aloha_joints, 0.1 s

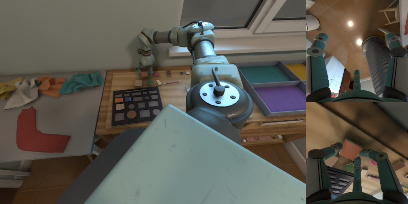R joints 76 67 -93 76 -116 87 -59, 474 -532 38, 0 1 -100, -74 -67 0, 36, tips 0 -48 147, 12 9 145, -12 9 145. L joints 131 70 -111 86 -131 139 -83, 426 510 343, -1 0 -100, 70 -71 0, 142, tips 0 82 147, 71 -41 147, -71 -41 147. Torso joints 355. Base. Head -53 55. Camera 69 -58 598, 34 -45 -82, -80 -60 0
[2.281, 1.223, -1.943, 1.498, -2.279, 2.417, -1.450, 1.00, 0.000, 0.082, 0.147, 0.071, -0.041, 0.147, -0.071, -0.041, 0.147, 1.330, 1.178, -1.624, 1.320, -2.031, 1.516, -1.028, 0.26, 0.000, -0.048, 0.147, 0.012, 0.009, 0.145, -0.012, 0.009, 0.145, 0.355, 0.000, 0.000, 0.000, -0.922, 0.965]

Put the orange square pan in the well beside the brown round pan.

[2.281, 1.224, -1.944, 1.498, -2.280, 2.417, -1.451, 1.00, 0.000, 0.082, 0.147, 0.071, -0.041, 0.147, -0.071, -0.041, 0.147, 1.383, 1.215, -1.624, 1.524, -2.095, 1.591, -0.897, 0.15, 0.000, -0.036, 0.146, 0.013, 0.002, 0.144, -0.012, 0.002, 0.143, 0.355, 0.000, 0.000, 0.000, -0.922, 0.965]
